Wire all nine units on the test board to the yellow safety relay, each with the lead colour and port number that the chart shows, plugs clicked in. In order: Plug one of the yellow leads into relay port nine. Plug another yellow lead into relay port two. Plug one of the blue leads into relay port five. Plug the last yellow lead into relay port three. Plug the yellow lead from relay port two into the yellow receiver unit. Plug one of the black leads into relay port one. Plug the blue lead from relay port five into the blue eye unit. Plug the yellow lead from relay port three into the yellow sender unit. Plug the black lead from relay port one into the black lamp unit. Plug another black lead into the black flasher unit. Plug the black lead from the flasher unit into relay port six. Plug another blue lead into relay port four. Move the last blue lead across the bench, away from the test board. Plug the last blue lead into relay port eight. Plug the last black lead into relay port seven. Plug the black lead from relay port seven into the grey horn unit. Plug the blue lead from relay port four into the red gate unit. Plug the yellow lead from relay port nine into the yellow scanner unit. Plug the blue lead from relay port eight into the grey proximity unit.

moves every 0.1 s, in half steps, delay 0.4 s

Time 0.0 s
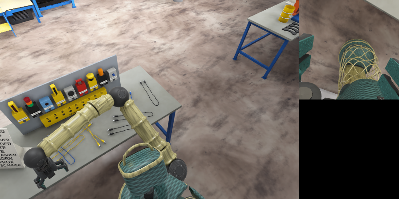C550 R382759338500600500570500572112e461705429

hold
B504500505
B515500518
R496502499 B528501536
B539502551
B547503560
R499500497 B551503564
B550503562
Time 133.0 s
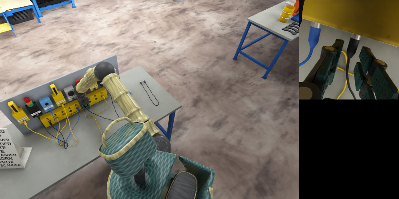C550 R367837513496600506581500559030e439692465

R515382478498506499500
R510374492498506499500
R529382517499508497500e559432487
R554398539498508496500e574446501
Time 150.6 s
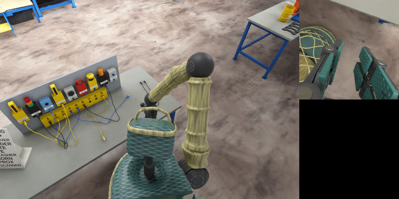C550 R510796452500600500581500558030e557637414

R497500501 B500500449
B500500455
R497500501 B500500461
B500500468
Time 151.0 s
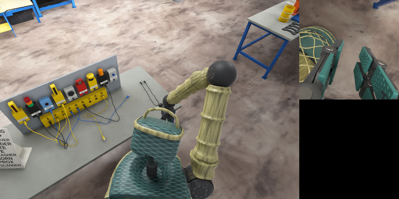C550 R538796448500600500591500541030e577637401

B500500476
R497498501 B500500484
R496500502 B500500491
R497500501 B502500496
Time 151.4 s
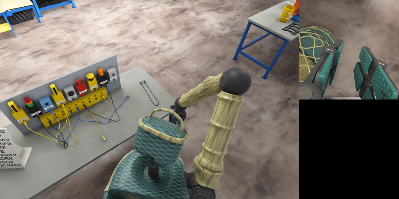C550 R554796444500600500595500530030e588637390

B507500494
R499500502 B514500488
B521500481
B528500474
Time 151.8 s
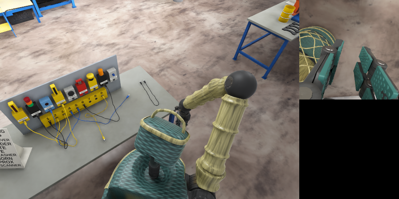C550 R560796441500600500597500525030e592637386

R502500501 B535499468
R503500499 B541499461
B547498457
B553498452
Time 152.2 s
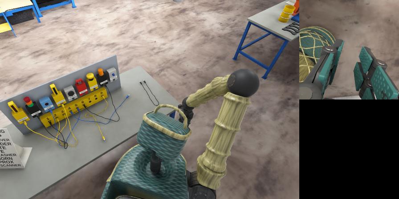C550 R567796445500600500598500521030e595637388

B558497448
B562497444
B565497442
B568496439
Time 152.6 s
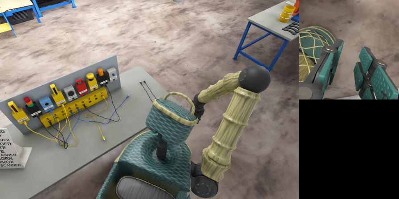C550 R588796454500600500600500509030e608637394

B569496437
B571496437
R501500498 B571496437
B571496437
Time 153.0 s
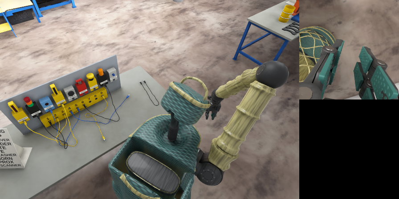C550 R620796464500600500600500492030e629637400

B569496438
B567496439
B564496443
B560497447
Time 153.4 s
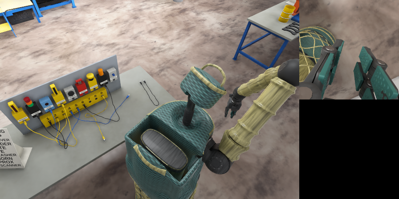C550 R657796468500600500596500473030e653637404

B556497451
B551497454
B546498459
R497498501 B540498466
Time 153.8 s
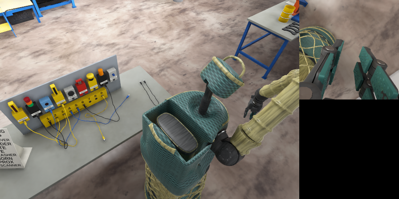C550 R692796464500600500590500456030e677637402

B533498471
B526499477
B519499485
B512499490
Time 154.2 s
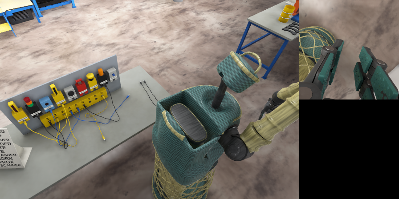C550 R717796458500600500583500444030e695637398

R498500503
hold
R497498501
hold
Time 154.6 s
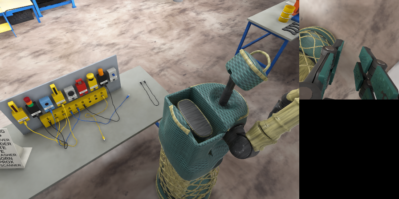C550 R729796455500600500579500439030e704637395

hold
R500500500
hold
hold
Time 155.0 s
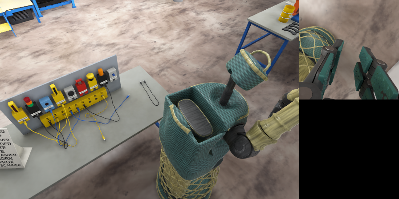C550 R729796455500600500579500439030e705637396

hold
B500500500
B502500502
B506500506
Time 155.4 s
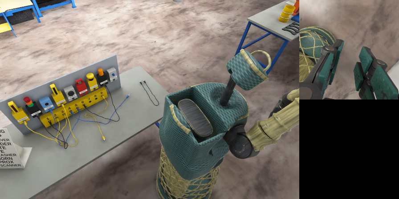C550 R729796455500600500579500439030e705637396

B512500513
B519500522
R502502504 B525501530
B531501537
B537502541
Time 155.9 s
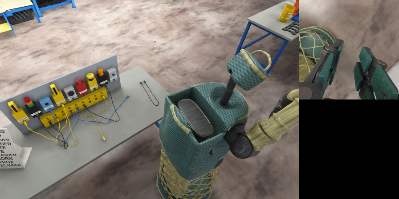C550 R730796455500600500579500439030e706637396

B543502547
B549503551
B553503556
R499500504 B557504559
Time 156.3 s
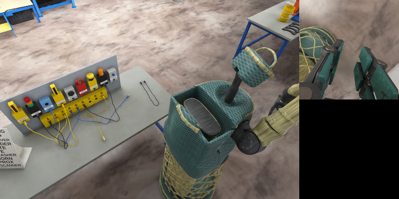C550 R736796469500600500583500445030e716637409

B561504562
B564505564
B567505567
B569505567
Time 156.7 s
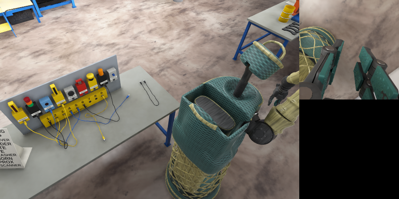C550 R746796499500600500591500457030e735637436

B571505569
B572505570
B572506570
B572506570
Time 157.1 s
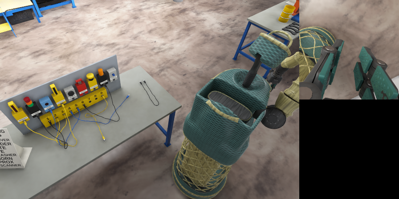C550 R751796540500600500597500476030e753637476

B572505568
R497500501 B569505566
B567505566
B566505563
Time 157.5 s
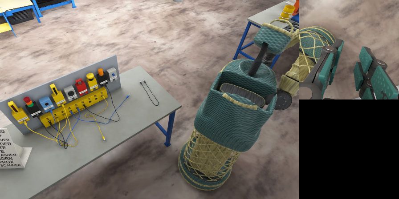C550 R748796585500600500600500497030e764637523

B563504560
B558504556
B554504553
B550503548
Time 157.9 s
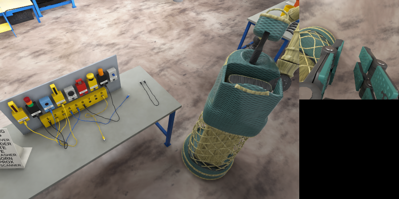C550 R738796624500600500599500516030e764637571

B545503542
B540502537
B534502531
R502498497 B528502526
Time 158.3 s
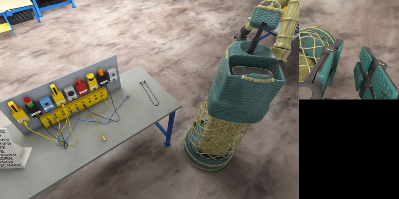C550 R719796663500600500594500535030e757637611

B522501518
R502498497 B516501511
B509501506
hold
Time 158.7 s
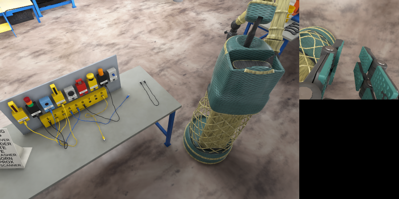C550 R704797685500600500588500547030e748637638

hold
hold
hold
hold
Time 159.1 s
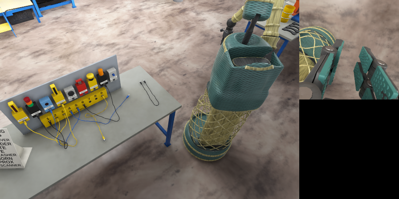C550 R698797693500600500586500550030e744637648

hold
hold
hold
hold
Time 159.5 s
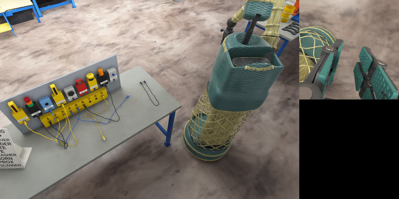C550 R698796693500600500587500550030e744637648

hold
B501500501
B504500504
B510500510
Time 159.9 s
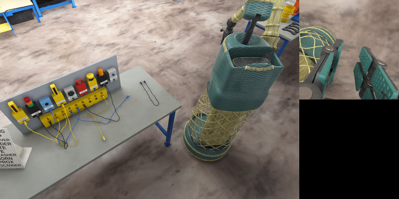C550 R698796693500600500586500550030e744637648

B516500515
B522500519
B528500524
R497500501 B534500530
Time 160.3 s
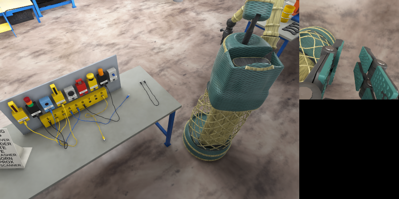C550 R697796693500600500586500551030e743637649

B540501537
B545501543
B550501548
B555502554
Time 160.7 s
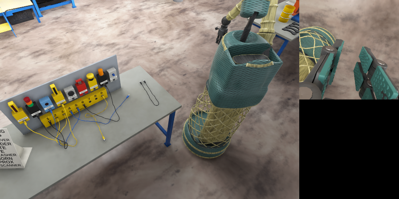C550 R686796703500600500582500558030e735637663

B559502560
B561502563
B565503568
R497500498 B567504573
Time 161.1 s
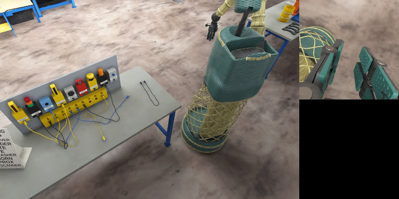C550 R663796722500600500573500568030e717637688

R496500499 B569504575
B571504575
B572504576
B572505578
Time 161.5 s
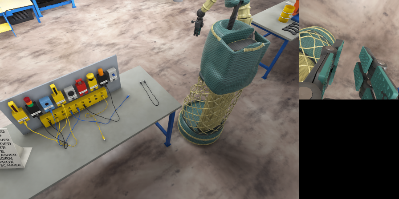C550 R629796742500600500559500581030e688637719

B571505578
B570505575
B569505573
B567504570
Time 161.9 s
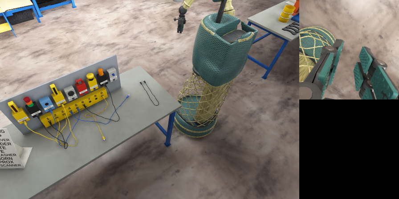C550 R584796755500600500539500592030e647637747

B565504567
B561504566
B557504562
B554503556
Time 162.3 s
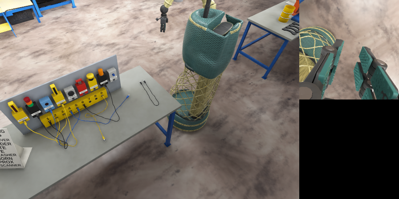C550 R536796758500600500517500598030e600637764

B549503550
B544503547
B539502541
R503498499 B533502533
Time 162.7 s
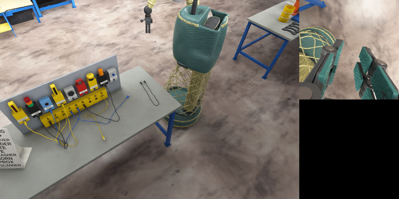C550 R495796752500600500497500600030e556637771

B527501528
B521501520
B515501514
B509501509
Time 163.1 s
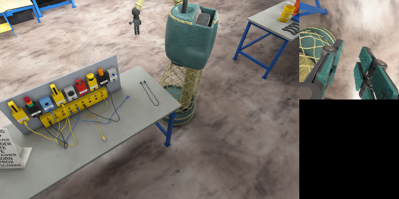C550 R469796744500600500484500599030e525637770

R503498499
B500501507
B499501514
B499501521
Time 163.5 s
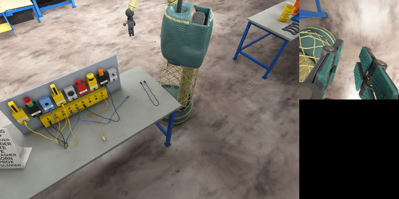C550 R453796737500600500476500597030e510637768

B499501528
B500501534
R501500498 B500501540
B499501545
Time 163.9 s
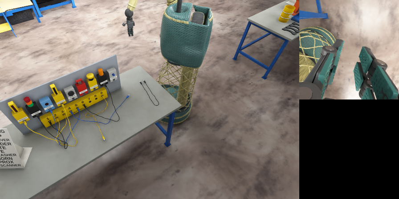C550 R452796735500600500475500597030e507637767

R499500497 B499501551
B500501556
B500501561
B499501566
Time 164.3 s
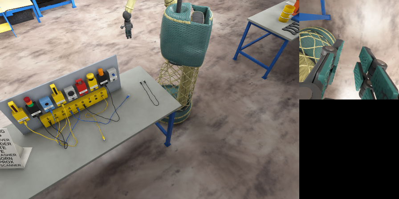C550 R447796723500600500465500594030e499637760

B499501570
B500501574
R499500497 B500501578
B499501580
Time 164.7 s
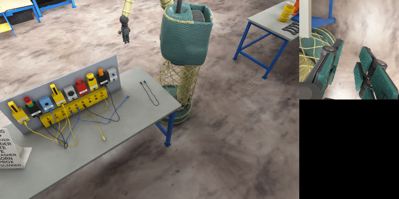C550 R442796700500600500450500587030e487637745

B499501582
B499501584
B499501585
B499501585
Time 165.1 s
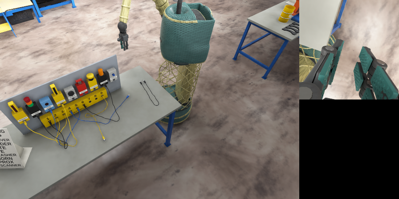C550 R441796673500600500435500576030e475637723

B499501586
B499502585
B498502583
B498502582
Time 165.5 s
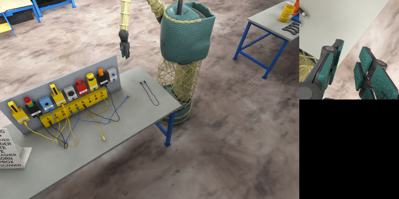C550 R448796635500600500416500555030e468637696

B499502580
B499502577
B499502573
B499502570
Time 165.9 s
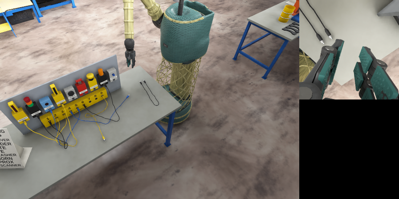C550 R462796607500600500406500535030e468637667

B499502564
B499502560
B499502555
B500502550
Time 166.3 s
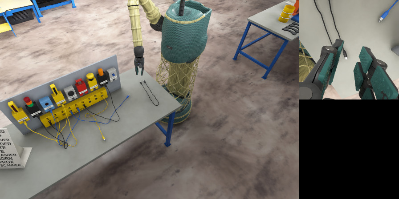C550 R485796579500600500400500509030e474637642

R499498502 B500502543
B499502536
B499502531
B500502525
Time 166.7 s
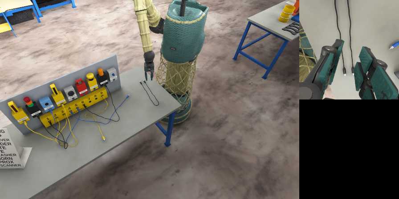C550 R505796564500600500400500491030e483637623

R500500500 B500502517
R497502501 B500502509
R498500503
hold
